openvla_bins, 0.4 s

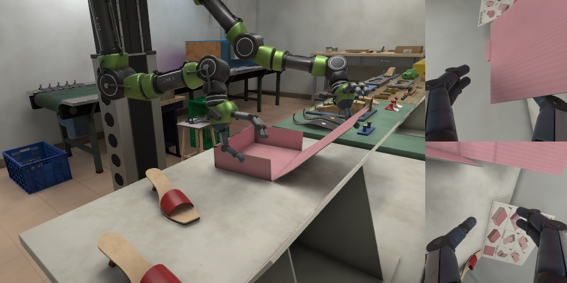R 99 10 765, 62 71 -33, 59 -70 -40, 69, tips 0 -44 145, 12 43 147, -12 43 146. L 446 -101 889, -3 44 -90, 4 90 44, 91, tips 0 55 146, 12 -53 147, -12 -53 147. Base. Camera 1213, -4 -94 -34

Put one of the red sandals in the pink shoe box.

105 140 122 121 80 151 141 128 128 128 128 128 128 128 128 128 128 128 128 128 128 128 182 128 128 128 128 128 128 128 128 128 128 128 128
